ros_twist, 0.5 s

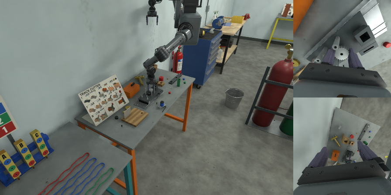R 340 -218 594, 0 0 -100, -100 0 0, 94. L 336 283 88, 0 0 -100, -99 -17 0, 41. Base. Camera 286 1860 1079, 5 -82 -57, -100 -5 -1

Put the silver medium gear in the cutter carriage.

right_twist: {linear: {x: 0.000, y: 0.000, z: 0.000}, angular: {x: 0.00, y: 0.00, z: 0.00}}
right_gripper: {position: 0.094}
left_twist: {linear: {x: -0.001, y: -0.001, z: -0.010}, angular: {x: 0.00, y: 0.00, z: 0.00}}
left_gripper: {position: 0.031}
cmd_vel: {linear: {x: 0.000, y: 0.000}, angular: {z: 0.000}}
